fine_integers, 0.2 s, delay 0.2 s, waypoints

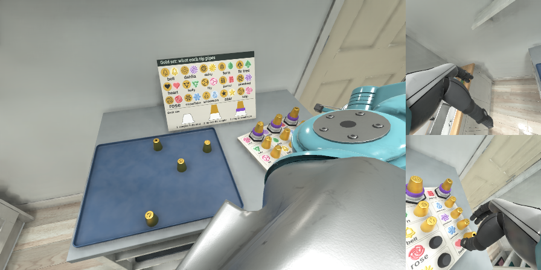R 30 -688 946, 0 0 -100, -1 -100 0, 50, tips 15 14 124, 21 79 125, 4 79 125. L 520 226 1426, 0 0 -100, -100 0 0, 96, tips 15 12 123, 21 -106 124, 4 -106 125. Base. Head -52 46. Camera 104 -63 1404, 43 -55 -72, -79 -62 0
3044,-68802,94650,31369,-147,-70,4990,1479,1435,12430,2140,7913,12543,386,7937,12503,52037,22585,142637,22199,-22210,-49,9600,1517,1197,12310,2120,-10566,12424,411,-10619,12530,0,0,0,-9073,8032

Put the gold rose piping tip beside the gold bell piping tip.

10751,-64047,95650,31300,2143,-16,5057,1487,1444,12432,2134,7883,12543,390,7943,12499,52013,22600,142690,22215,-22207,-8,9600,1517,1197,12310,2120,-10566,12424,411,-10619,12530,-3,5,5,-9068,8032
